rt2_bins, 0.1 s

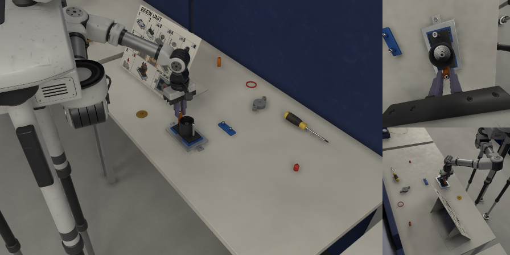R 567 200 89, 0 0 -100, -96 -29 0, 15. Base. Camera 244 -856 988, 25 71 -66, 94 -33 0

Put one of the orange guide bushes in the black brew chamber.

0 128 128 127 128 128 128 255 128 128 128
